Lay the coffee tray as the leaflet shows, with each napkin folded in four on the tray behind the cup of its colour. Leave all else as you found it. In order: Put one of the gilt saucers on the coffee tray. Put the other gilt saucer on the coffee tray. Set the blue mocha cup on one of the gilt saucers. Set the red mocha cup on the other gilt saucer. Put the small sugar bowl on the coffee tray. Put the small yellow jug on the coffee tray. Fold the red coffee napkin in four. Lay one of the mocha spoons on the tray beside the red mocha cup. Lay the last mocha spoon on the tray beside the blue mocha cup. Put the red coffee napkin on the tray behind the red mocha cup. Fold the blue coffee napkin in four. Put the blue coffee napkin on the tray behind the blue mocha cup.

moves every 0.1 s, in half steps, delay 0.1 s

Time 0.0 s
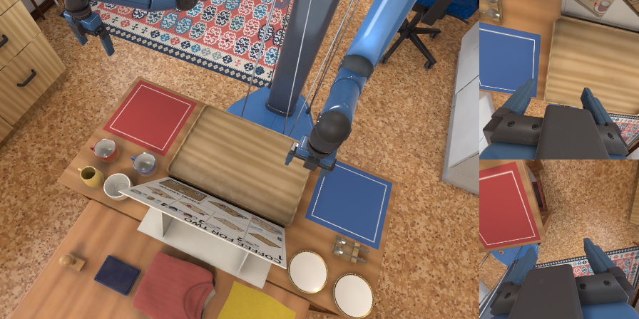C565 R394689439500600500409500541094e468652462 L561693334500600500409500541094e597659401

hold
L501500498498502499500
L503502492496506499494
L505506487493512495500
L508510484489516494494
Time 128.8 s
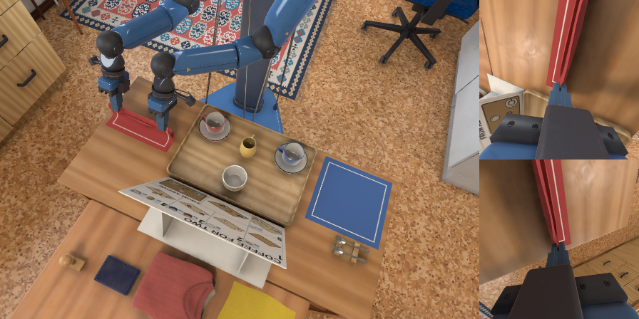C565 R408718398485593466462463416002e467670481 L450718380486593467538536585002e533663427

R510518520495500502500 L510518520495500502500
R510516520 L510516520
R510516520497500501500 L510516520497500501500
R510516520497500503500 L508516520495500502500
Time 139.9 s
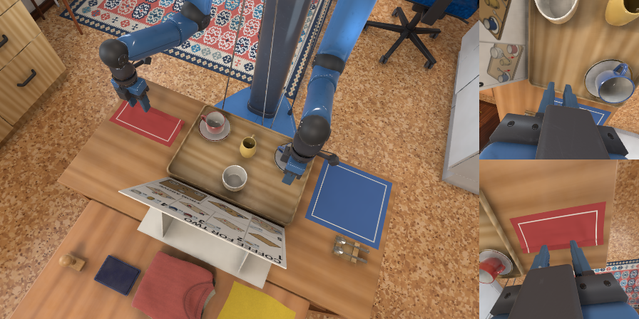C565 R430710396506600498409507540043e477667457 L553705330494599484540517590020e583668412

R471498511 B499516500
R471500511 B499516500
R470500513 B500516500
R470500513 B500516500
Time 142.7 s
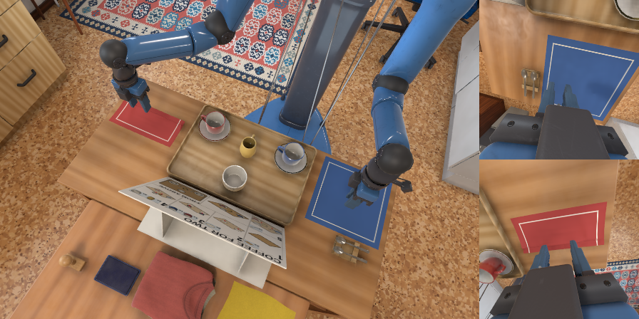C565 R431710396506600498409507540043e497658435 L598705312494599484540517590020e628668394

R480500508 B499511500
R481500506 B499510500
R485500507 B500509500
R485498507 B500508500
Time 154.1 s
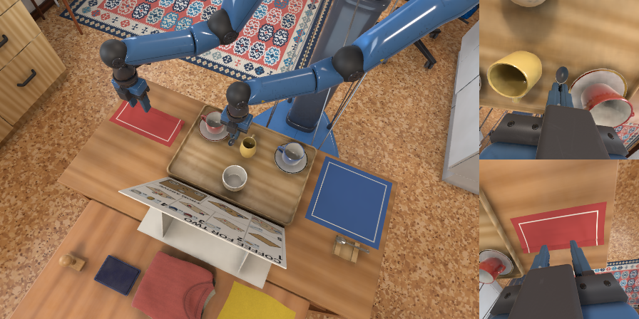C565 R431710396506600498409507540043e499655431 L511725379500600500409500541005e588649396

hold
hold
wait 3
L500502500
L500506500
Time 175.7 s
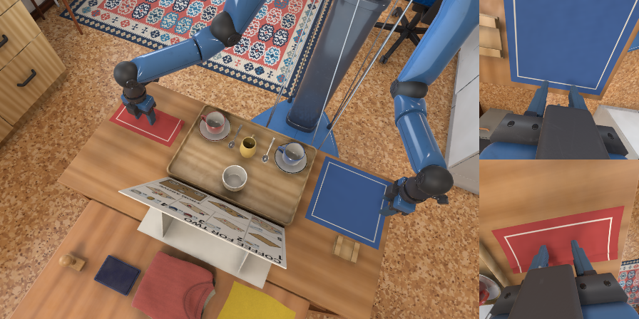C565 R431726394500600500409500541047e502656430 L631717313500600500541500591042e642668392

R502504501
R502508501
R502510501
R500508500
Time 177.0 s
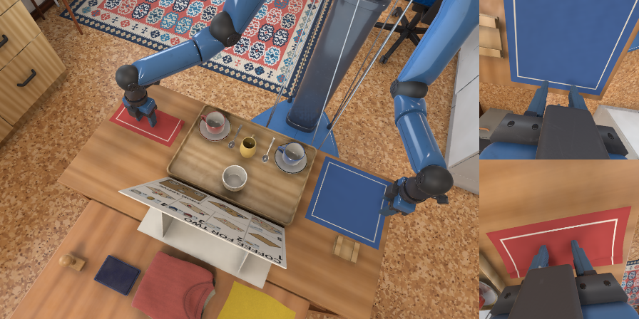C565 R432730393500600500409500541047e501655430 L631717313500600500541500591042e642668392

R500506500
R500506500
R499508502
hold
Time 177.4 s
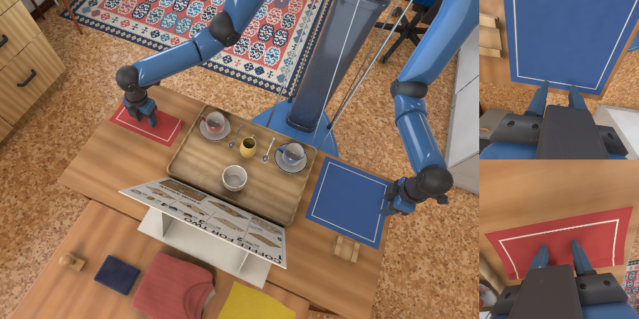C565 R431731393500600500409500541047e501655429 L631717313500600500541500591042e642668392

hold
hold
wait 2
R502506501500500500495
hold
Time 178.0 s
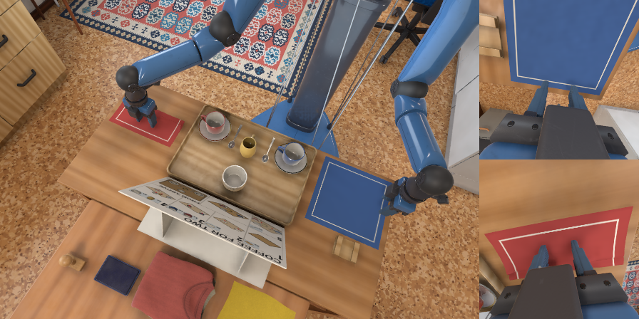C565 R431731393500600500409500541047e501655430 L631717313500600500541500591042e642668392

R500508500
hold
hold
hold
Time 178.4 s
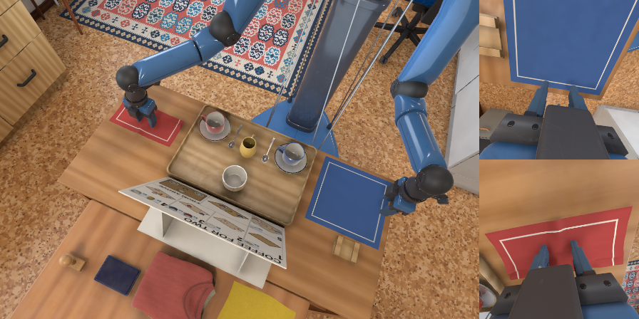C565 R431731393500600500409500541042e501655429 L631717313500600500541500591042e642668392

R501508503500500500495
hold
hold
hold
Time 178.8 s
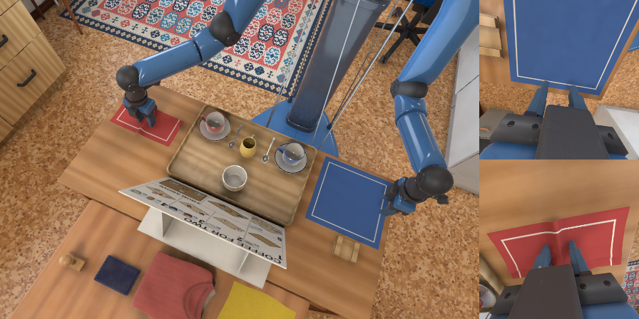C565 R431731393499600500409500541037e501655430 L631717313500600500541500591042e642668392

R502508501501500498495
hold
hold
hold
R501508503500500500495
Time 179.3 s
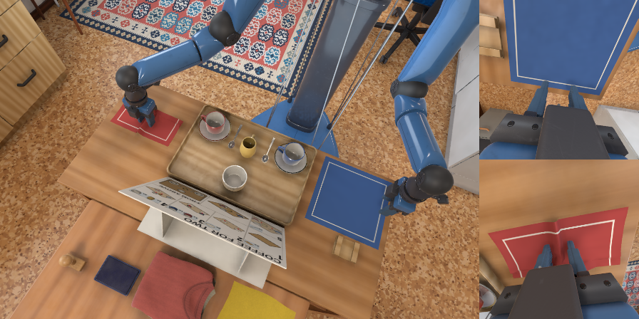C565 R431731393500600500409500541033e501655429 L631717313500600500541500591042e642668392

hold
hold
hold
R502508501500500500495
hold
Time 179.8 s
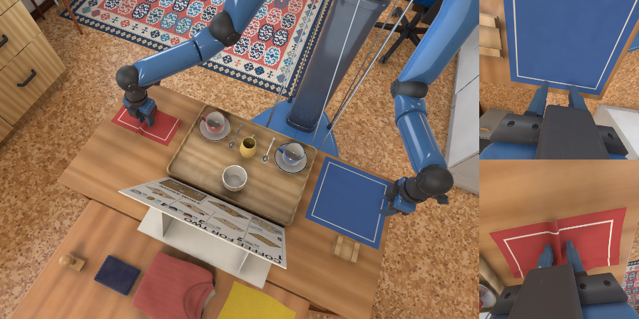C565 R431731393500600500409500541023e501655430 L631717313500600500541500591042e642668392

hold
hold
R501508503501500498495
hold
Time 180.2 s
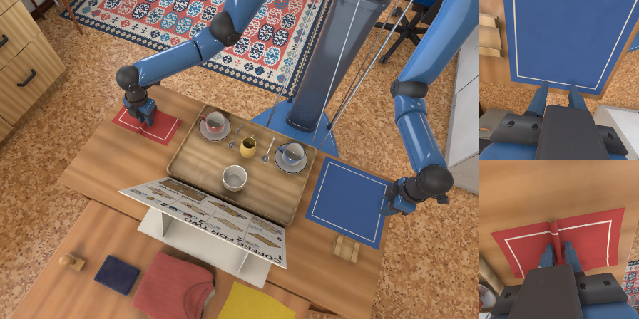C565 R431731393500600500409500541019e501655429 L631717313500600500541500591042e642668392

hold
hold
R502508501500500500495
hold
hold
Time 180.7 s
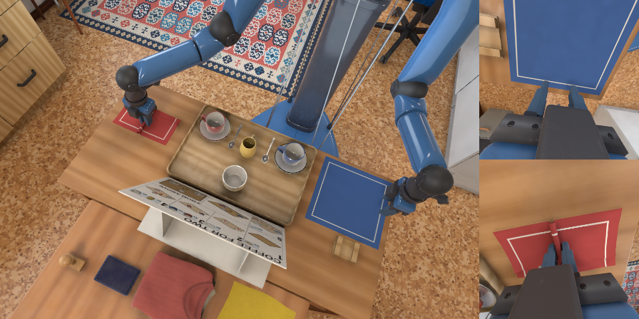C565 R431731393499600500409500541014e501655429 L631717313500600500541500591042e642668392

hold
R501508503500500500495
hold
hold
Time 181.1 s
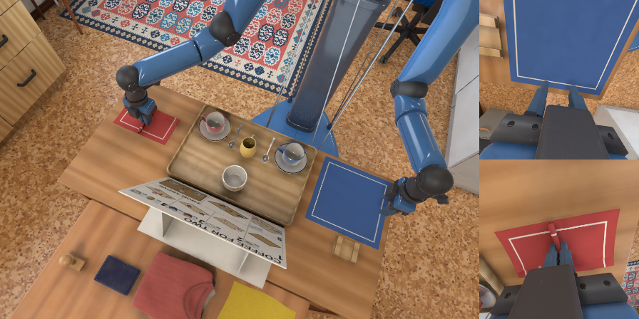C565 R431731393499600500409499541008e501655430 L631717313500600500541500591042e642668392

hold
R502508501501500498497
hold
R502508501500500500505
hold
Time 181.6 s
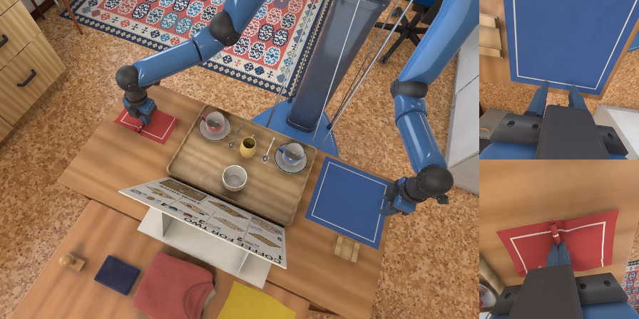C565 R431731393499600500409500541002e501655430 L631717313500600500541500591042e642668392

R502508501501500498495
hold
hold
hold
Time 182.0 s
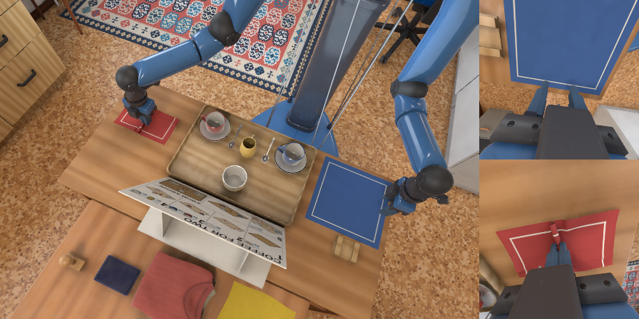C565 R431731393500600500409500541004e500655429 L631717313500600500541500591042e642668392

hold
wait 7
R501502503
R501496503
R502486501
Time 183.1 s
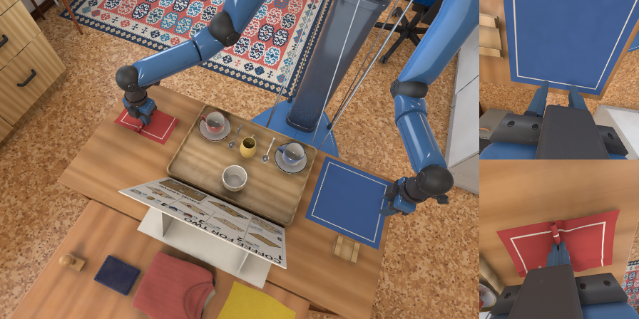C565 R431730394500600500409500541002e501655430 L631717313500600500541500591042e642668392

R500476500
R500468500
R499462502502500501500
R500460500
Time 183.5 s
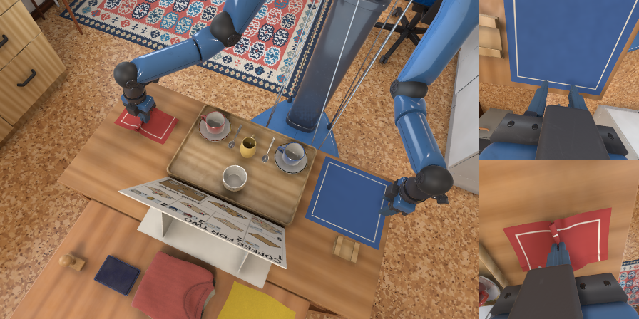C565 R431725393500600500409500541002e502656430 L631717313500600500541500591042e642668392

R500462500
R500462500
R501460498
R501460496
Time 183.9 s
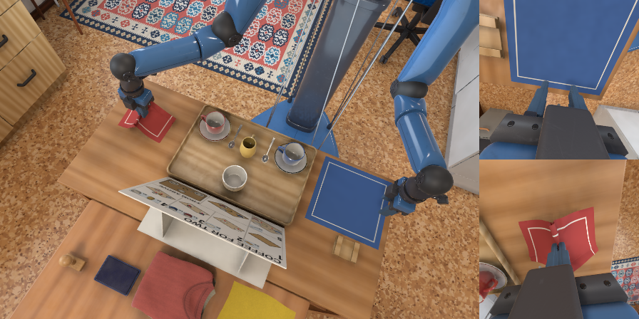C565 R431716394500600501409499541002e502656430 L631717313500600500541500591042e642668392

R499462496
R500462494499500497500
R500462489
R500464487499500497500
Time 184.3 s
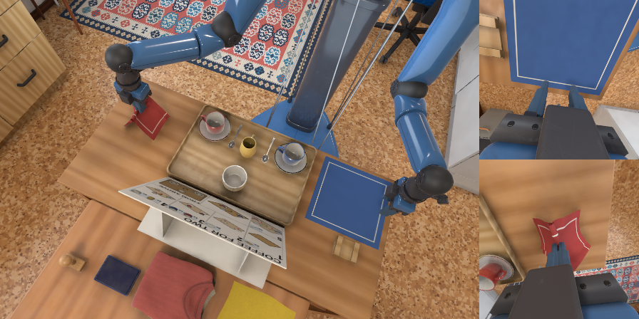C565 R431707392500600500409500541002e501655429 L631717313500600500541500591042e642668392

R501464485499500497500
R503468480499500496500
R505474474
R509484469499500497500
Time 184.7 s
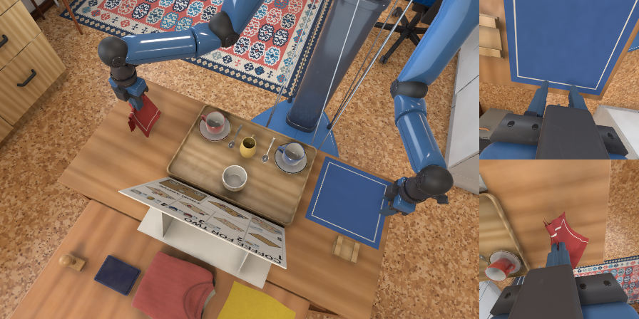C565 R432700388503600500409503541002e499653426 L631717313500600500541500591042e642668392

R513492464
R515496463499500497500
R515498463499500497500
R512498466499500497500
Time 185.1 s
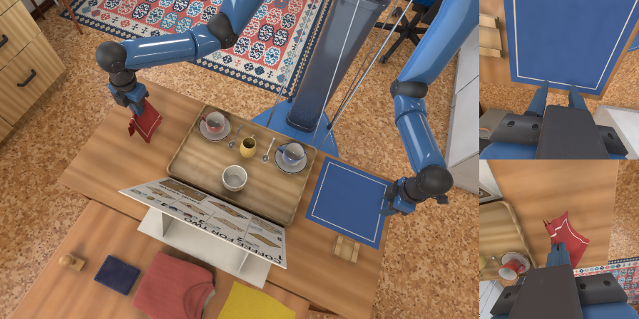C565 R434698380504600499409504541002e499651423 L631717313500600500541500591042e642668392

R509496469499500497500
R509498474
R507498479498500499500
R505498485
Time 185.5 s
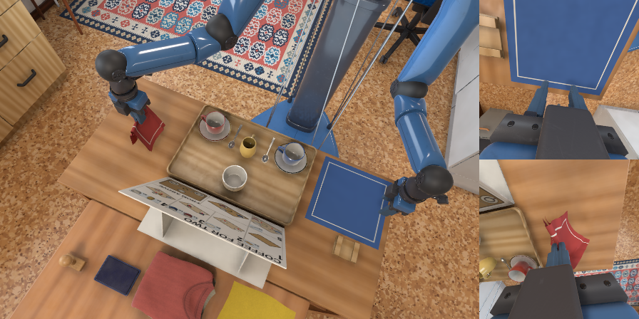C565 R437698374506600498409506541002e498650420 L631717313500600500541500591042e642668392

R504498489
hold
hold
hold
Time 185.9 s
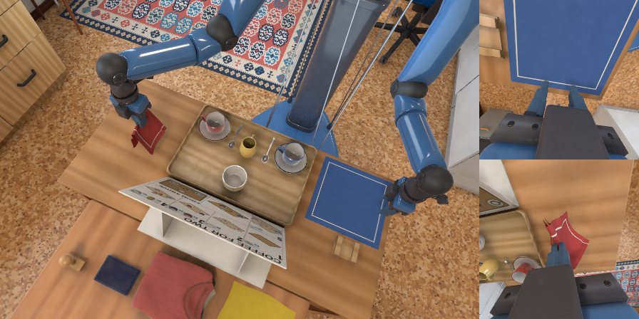C565 R437698372506600498409506541002e498650419 L631717313500600500541500591042e642668392

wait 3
R504504499
R510508497501500503500
R513512494502500505500
R515514493504500508500
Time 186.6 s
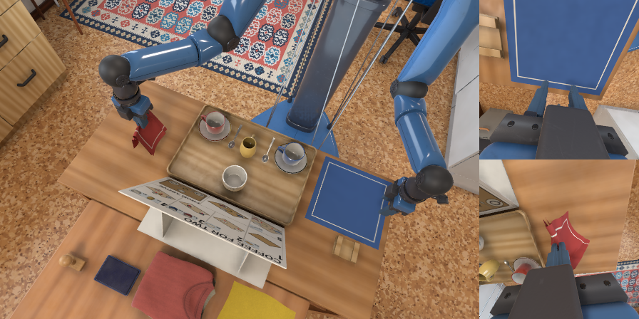C565 R439699371504600499409504541002e500651419 L631717313500600500541500591042e642668392

R520518490504500508500
R521518488503500510500
R522518491505500510500
R525518490505500510500
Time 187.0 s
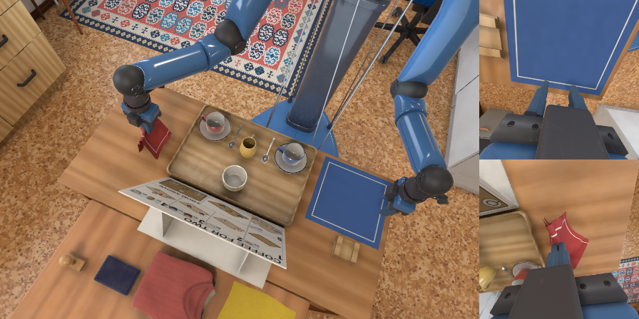C565 R443703369497600502409496541002e506654419 L631717313500600500541500591042e642668392

R526514488504500508500
R527510489504500508500
R528506487502500507500
R530502487502500505500
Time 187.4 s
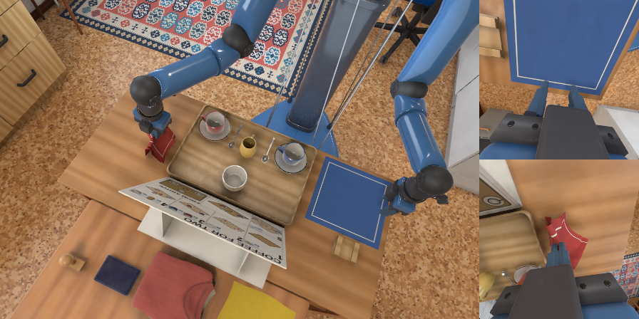C565 R449706366491599504409490541002e511657419 L631717313500600500541500591042e642668392

R531500486502500505500
R530502487502500505500
R530502487502500505500
R530500487502500507500
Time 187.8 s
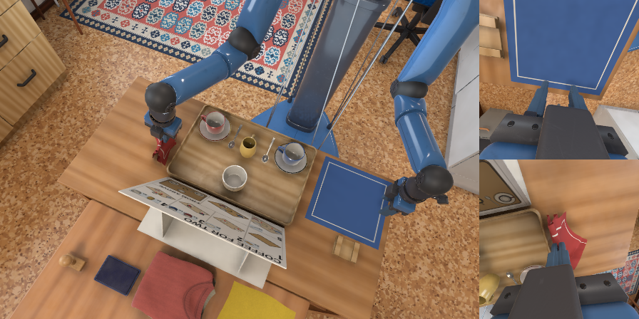C565 R456706363487599506410485541002e516658419 L631717313500600500541500591042e642668392

R530502487504500508500
R530502487504500506500
R528502487502500505500
R528504487502500505500
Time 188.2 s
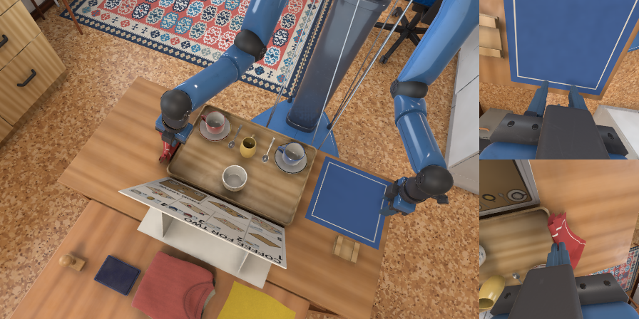C565 R463707360482598509411480540002e520660419 L631717313500600500541500591042e642668392

R530506487502500505500
R529508489502500505500
R527510489502500505500
R527512489502500505500
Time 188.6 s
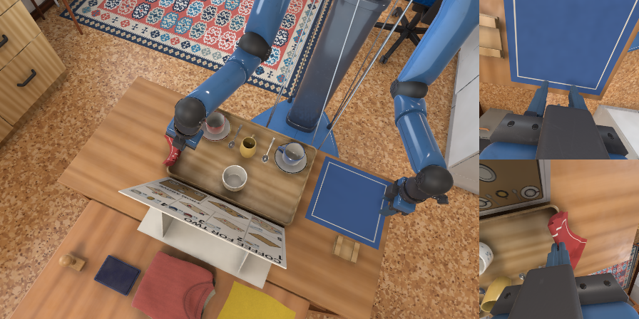C565 R469709357478597511412475540002e524661418 L631717313500600500541500591042e642668392

R522512491501500504500
R518510492501500504500
R515508495
R512508496
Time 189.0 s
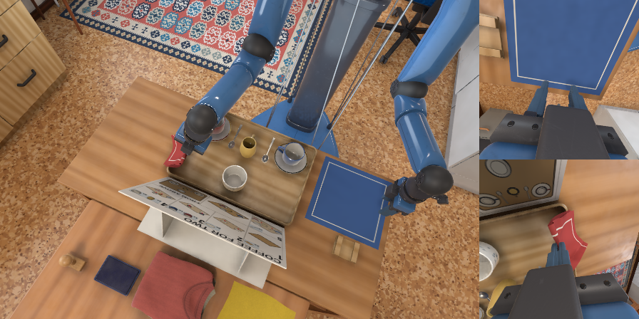C565 R473711355475596511412472540002e526661418 L631717313500600500541500591042e642668392

R507504498
hold
hold
hold
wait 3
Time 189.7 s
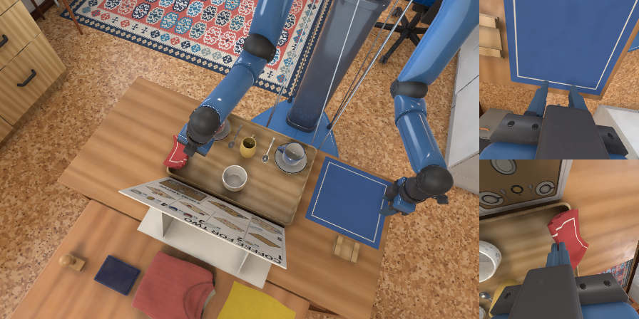C565 R474712355475596511412473540002e527661418 L631717313500600500541500591042e642668392

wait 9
R500500500
R503504497501500503500
R508508496
R512510496501500503500
R515514495501500503500
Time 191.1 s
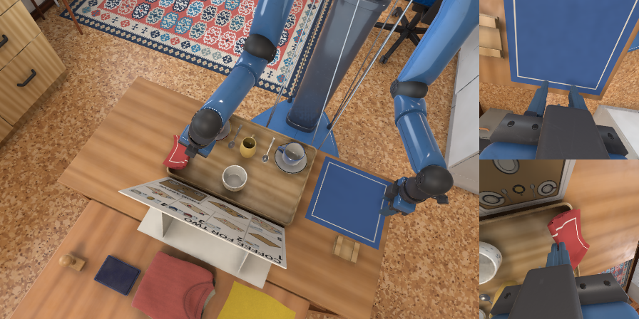C565 R476713354474596512413471540002e528661418 L631717313500600500541500591042e642668392

R517518493501500503500
R519518494501500504500
R518518492501500504500
R518518492503500503500
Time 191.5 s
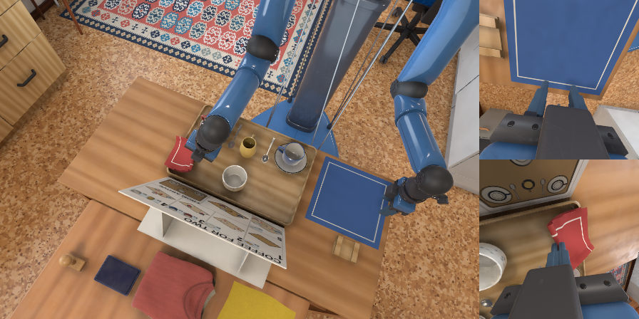C565 R479717352471595513414468539002e530662418 L631717313500600500541500591042e642668392

R518518492502500505500
R517518493
R517518493501500503500
R517520493502500505500
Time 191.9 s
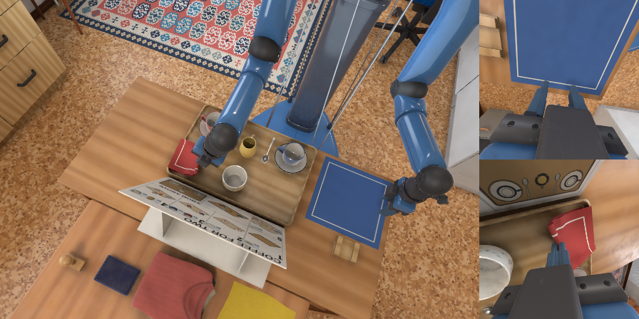C565 R483722351468594515415465539002e531661416 L631717313500600500541500591042e642668392

R515518493
R517516493501498504500
R518514492501500504500
R517512493503500503500
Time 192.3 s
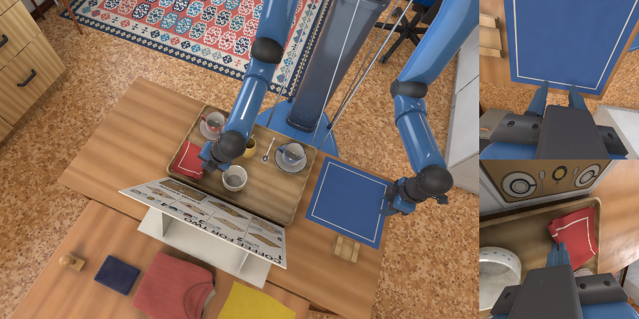C565 R487726349465592516416462538002e533661415 L631717313500600500541500591042e642668392

R515508493503500503500
R513506494
R510506495499500502500
R508504496
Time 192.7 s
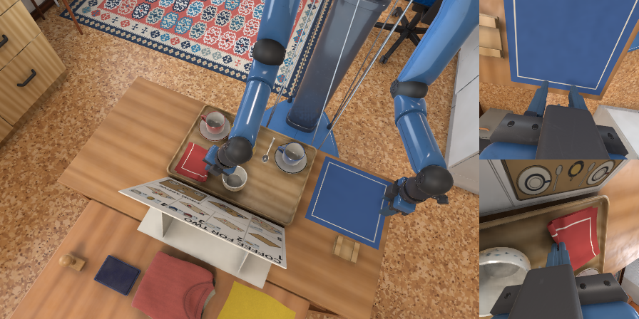C565 R490727347463591517417459538002e534660413 L631717313500600500541500591042e642668392

hold
hold
R500498500502500501500
hold
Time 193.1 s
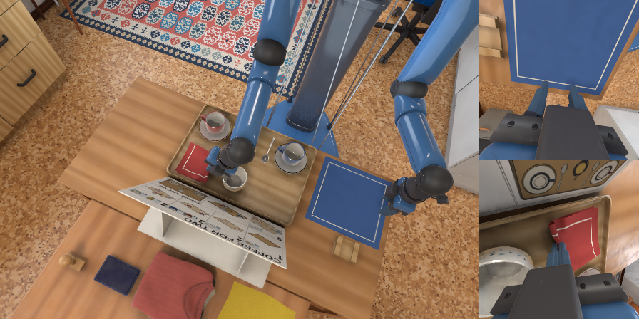C565 R490727347463591517417459538002e534660413 L631717313500600500541500591042e642668392

hold
R499500502
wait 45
R500498500500500500514
R500496500500500500512
hold
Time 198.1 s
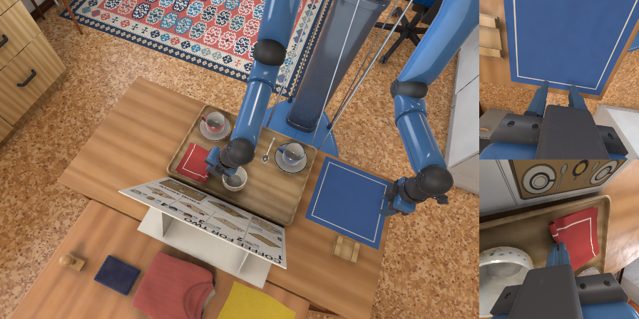C565 R490727347463591517417459537002e534660413 L631717313500600500541500591042e642668392

R500496500
hold
hold
R502494501499500497500
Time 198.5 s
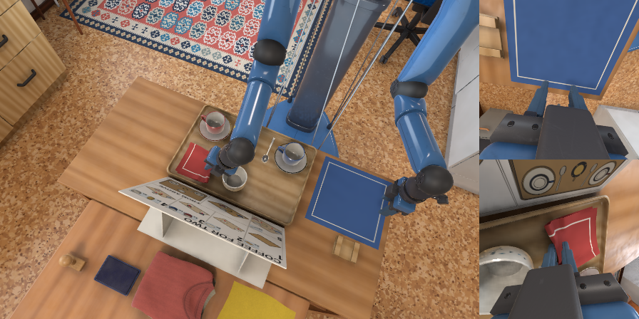C565 R490727347463591517417459537014e534660413 L631717313500600500541500591042e642668392

R503488499496500494500
R504482499494500492500
R504476499495500490500
R504470499495500485500
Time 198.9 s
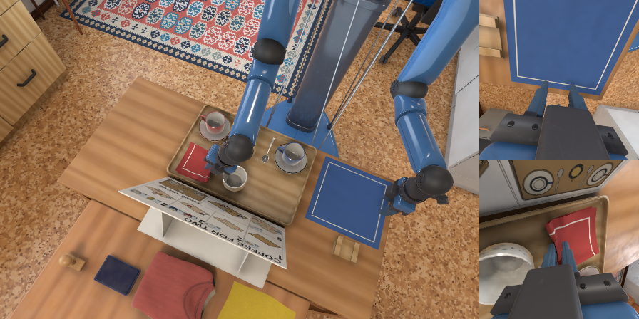C565 R491724347467593515415464539014e534661415 L631717313500600500541500591042e642668392

R504466501493500485500
R501464503493500485500
R501464503495500485500
R499464504495500485500
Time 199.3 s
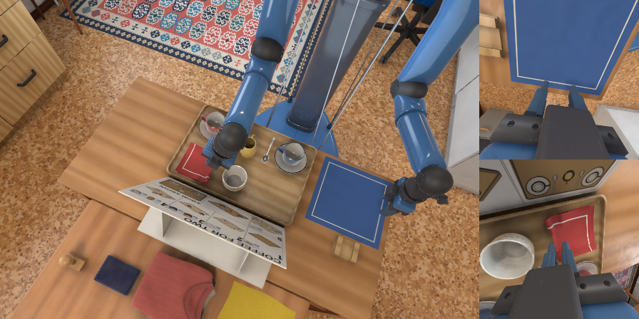C565 R492716347478597509412476540014e532662417 L631717313500600500541500591042e642668392

R497466508495500485500
R495470509496500488500
R495472507495500490500
R495476507496500492500
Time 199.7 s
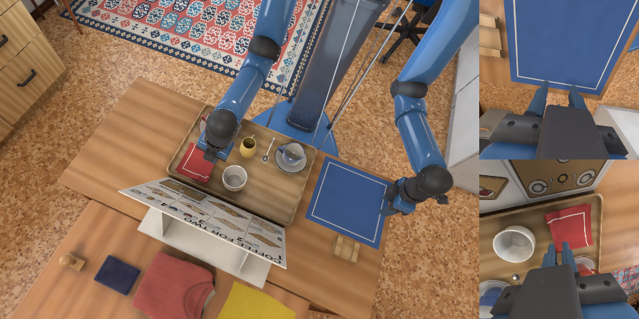C565 R491709349488599505410487541014e530662418 L631717313500600500541500591042e642668392

R498482506498500493500
R499486504498500495500
R497490501499500497500
R499496502501500498500
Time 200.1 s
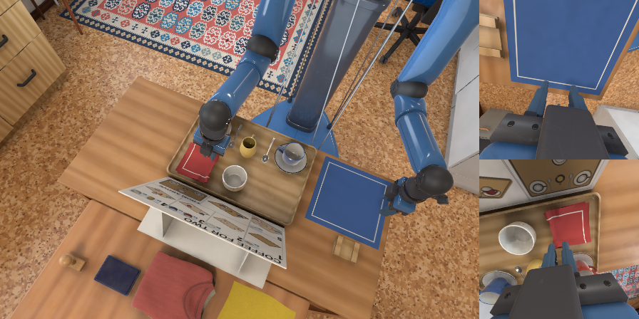C565 R490705350493600503409492541014e529662419 L631717313500600500541500591042e642668392

hold
hold
R501504503500500500495
R502510505499500497500
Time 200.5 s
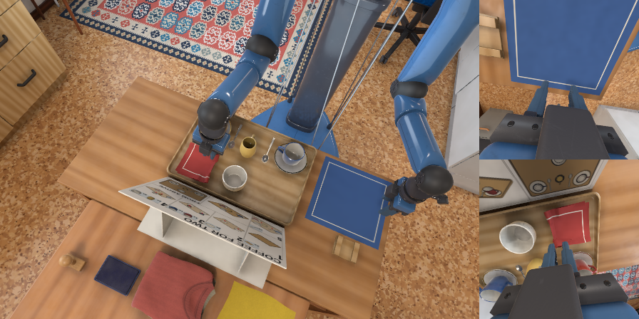C565 R491705350493600503409493541014e529662419 L631717313500600500541500591042e642668392

R503518510
R504524512499500497500
R506530513498500495500
R508532513498500495500
